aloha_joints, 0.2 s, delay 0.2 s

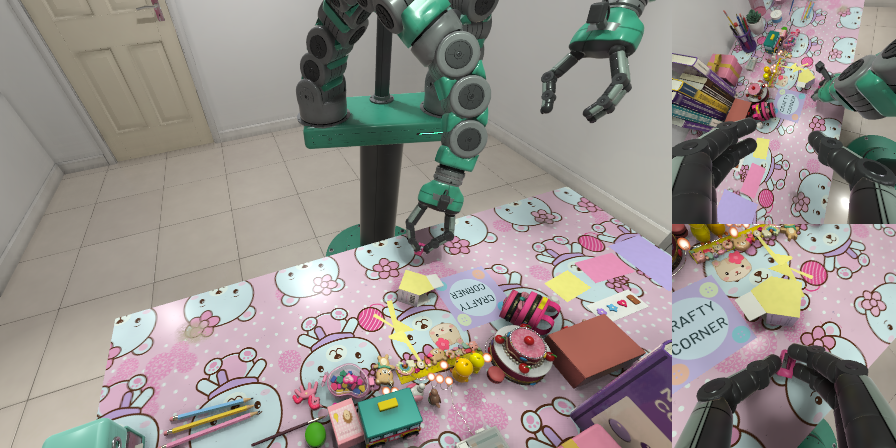R joints -52 13 21 24 97 -19 6, 636 6 69, 40 -31 -86, -31 -93 19, 7, tips 0 -11 144, 12 12 145, -12 15 146. L joints 17 2 3 26 31 18 -5, 595 228 354, 43 -40 -81, -83 -53 -18, 53, tips 0 34 146, 12 -36 147, -12 -36 147. Camera 1122 -172 604, -73 -2 -68, 3 100 -5
[0.291, 0.041, 0.051, 0.454, 0.544, 0.316, -0.080, 0.42, 0.000, 0.034, 0.146, 0.012, -0.036, 0.147, -0.012, -0.036, 0.147, -0.910, 0.224, 0.370, 0.415, 1.701, -0.331, 0.098, 0.06, 0.000, -0.011, 0.144, 0.012, 0.012, 0.145, -0.012, 0.015, 0.146]

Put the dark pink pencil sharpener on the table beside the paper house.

[0.284, 0.036, 0.013, 0.453, 0.555, 0.315, -0.036, 0.29, 0.000, 0.023, 0.144, 0.012, -0.027, 0.146, -0.012, -0.027, 0.146, -0.931, 0.260, 0.358, 0.411, 1.678, -0.307, 0.191, 0.00, 0.000, -0.006, 0.142, 0.012, 0.009, 0.144, -0.012, 0.006, 0.143]
